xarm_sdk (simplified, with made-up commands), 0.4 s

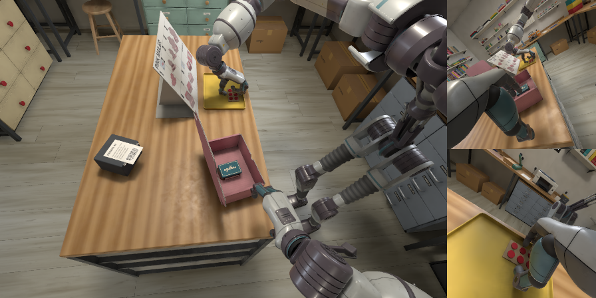R 444 -478 833, -2 1 -100, -98 22 2, 36, tips 22 19 141, 23 97 143, 9 54 93. L 555 147 950, 1 -26 -97, -4 96 -26, 95, tips 21 0 153, 30 -116 155, 6 -116 154. Base. Camera 774 295 1574, -21 -52 -83, -96 29 6
right.set_servo_cartesian([443.6, -477.7, 833.4, 178.7, 0.1, -102.7])
right.set_gripper_position(255)
right.move_thumb(22.5, 19.3, 141.0)
right.move_index(22.7, 96.8, 143.3)
right.move_middle(8.9, 54.0, 92.7)
left.set_servo_cartesian([555.3, 146.6, 949.8, -164.9, -0.1, -177.5])
left.set_gripper_position(680)
left.move_thumb(21.0, -0.4, 153.4)
left.move_index(29.7, -115.9, 154.5)
left.move_middle(5.7, -116.0, 154.2)
base.move(0.0, 0.0, 0.0)

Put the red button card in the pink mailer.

right.set_servo_cartesian([454.2, -480.0, 833.3, 178.8, 0.1, -102.7])
right.set_gripper_position(261)
right.move_thumb(22.5, 18.6, 142.0)
right.move_index(21.9, 96.7, 143.8)
right.move_middle(8.9, 54.1, 92.8)
left.set_servo_cartesian([555.4, 146.4, 949.5, -164.9, -0.1, -177.5])
left.set_gripper_position(679)
left.move_thumb(21.0, -0.5, 153.5)
left.move_middle(5.7, -115.9, 154.2)
